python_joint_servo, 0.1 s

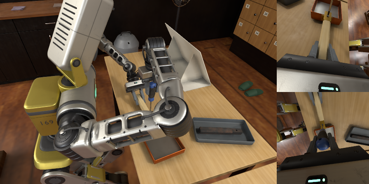R joints 112 14 -83 100 -67 98 -12, 344 11 220, 1 1 -100, 98 19 1, 33. L joints 71 80 -97 132 -65 28 -56, 320 130 34, 16 -81 -57, -98 -19 0, 29. Torso joints 273. Base. Camera 177 -550 732, 14 73 -67, 98 -18 1
right.servo_j([1.962, 0.240, -1.446, 1.743, -1.162, 1.703, -0.211])
right.gripper.move(0.033)
left.servo_j([1.234, 1.401, -1.686, 2.306, -1.140, 0.492, -0.972])
left.gripper.move(0.029)
torso.move(0.273)
base.move(0.000, 0.000, 0.000)

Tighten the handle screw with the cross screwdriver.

right.servo_j([1.964, 0.239, -1.445, 1.741, -1.159, 1.705, -0.211])
right.gripper.move(0.023)
left.servo_j([1.233, 1.401, -1.686, 2.306, -1.138, 0.491, -0.974])
left.gripper.move(0.000)
